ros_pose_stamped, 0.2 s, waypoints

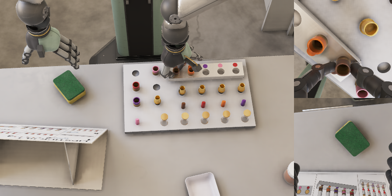R 451 -251 1076, 0 0 -100, 0 100 0, 126, tips 0 -75 145, 23 74 147, 0 74 147, -23 74 147. L 428 118 951, -4 4 -100, 65 -76 -6, 17, tips 0 18 145, 23 -87 141, 0 -17 146, -23 -91 139. Base. Camera 1197 31 2255, -46 0 -89, 3 100 -2
right_pose: {position: {x: 0.4505, y: -0.2510, z: 1.0760}, orientation: {x: 0.000, y: -1.000, z: 0.000, w: 0.001}}
right_gripper: {position: 0.1261}
right_thumb: {thumb_x: 0.0000, thumb_y: -0.0753, thumb_z: 0.1451}
right_index: {index_x: 0.0230, index_y: 0.0736, index_z: 0.1467}
right_middle: {middle_x: 0.0000, middle_y: 0.0736, middle_z: 0.1467}
right_ring: {ring_x: -0.0230, ring_y: 0.0736, ring_z: 0.1467}
left_pose: {position: {x: 0.4279, y: 0.1180, z: 0.9513}, orientation: {x: -0.937, y: -0.348, z: 0.012, w: 0.027}}
left_gripper: {position: 0.0173}
left_thumb: {thumb_x: 0.0000, thumb_y: 0.0184, thumb_z: 0.1447}
left_index: {index_x: 0.0230, index_y: -0.0867, index_z: 0.1411}
left_middle: {middle_x: 0.0000, middle_y: -0.0167, middle_z: 0.1462}
left_ring: {ring_x: -0.0230, ring_y: -0.0911, ring_z: 0.1386}
base: {forward: 0.0000, left: 0.0000, turn_left: 0.000}

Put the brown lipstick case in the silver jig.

right_pose: {position: {x: 0.4502, y: -0.2507, z: 1.0760}, orientation: {x: 0.001, y: -1.000, z: 0.000, w: 0.000}}
left_pose: {position: {x: 0.4281, y: 0.1181, z: 0.9511}, orientation: {x: -0.937, y: -0.348, z: 0.008, w: 0.024}}
left_gripper: {position: 0.0170}
left_thumb: {thumb_x: 0.0000, thumb_y: 0.0193, thumb_z: 0.1447}
left_index: {index_x: 0.0230, index_y: -0.0869, index_z: 0.1410}
left_middle: {middle_x: 0.0000, middle_y: -0.0178, middle_z: 0.1464}
left_ring: {ring_x: -0.0230, ring_y: -0.0918, ring_z: 0.1388}
base: {forward: 0.0001, left: -0.0001, turn_left: -0.001}
